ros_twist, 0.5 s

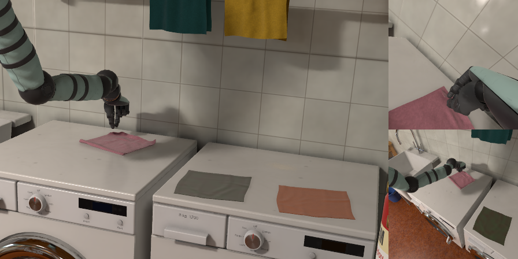R 635 -75 57, 17 3 -98, 97 18 17, 0, tips 15 40 124, 21 55 126, 5 54 125, -11 40 66, -27 38 60. Base. Camera -1183 -929 621, 92 28 -28, 30 -95 5

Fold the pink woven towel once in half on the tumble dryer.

twist: {linear: {x: 0.003, y: 0.012, z: -0.078}, angular: {x: 0.00, y: -0.02, z: 0.08}}
gripper: {position: 0.000}
thumb: {thumb_x: 0.002, thumb_y: 0.023, thumb_z: -0.007}
index: {index_x: -0.003, index_y: -0.014, index_z: -0.004}
middle: {middle_x: 0.000, middle_y: -0.012, middle_z: -0.005}
ring: {ring_x: 0.000, ring_y: -0.001, ring_z: -0.006}
little: {little_x: 0.000, little_y: 0.000, little_z: -0.007}
cmd_vel: {linear: {x: 0.000, y: 0.000}, angular: {z: 0.000}}
